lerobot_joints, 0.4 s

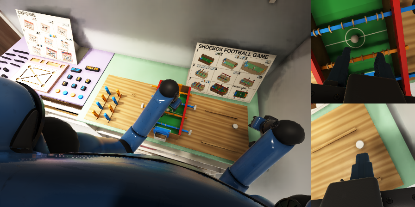R joints 25 -3 138 5 -105 -6, 429 -357 187, 47 -13 -87, -28 -96 -1, 0. L joints -27 7 118 -1 -112 0, 451 34 128, 21 -9 -97, -43 -90 -1, 44. Torso joints 687. Base. Camera 93 18 794, 46 13 -88, 28 -96 0
{"right_j1.pos": 24.7, "right_j2.pos": -3.5, "right_j3.pos": 137.9, "right_j4.pos": 4.7, "right_j5.pos": -105.4, "right_j6.pos": -5.8, "right_grip.pos": 0, "left_j1.pos": -26.6, "left_j2.pos": 6.9, "left_j3.pos": 117.9, "left_j4.pos": -1.0, "left_j5.pos": -111.7, "left_j6.pos": 0.3, "left_grip.pos": 47, "t1.pos": 686.6, "forward.pos": 0.0, "left.pos": 0.0, "turn_left.pos": 0.0}

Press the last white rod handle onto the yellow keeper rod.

{"right_j1.pos": 28.9, "right_j2.pos": -1.4, "right_j3.pos": 137.3, "right_j4.pos": 5.8, "right_j5.pos": -106.2, "right_j6.pos": -7.9, "right_grip.pos": 0, "left_j1.pos": -37.5, "left_j2.pos": 15.9, "left_j3.pos": 105.2, "left_j4.pos": -0.5, "left_j5.pos": -107.5, "left_j6.pos": 50.6, "left_grip.pos": 47, "t1.pos": 686.6, "forward.pos": 0.1, "left.pos": 0.1, "turn_left.pos": 0.0}
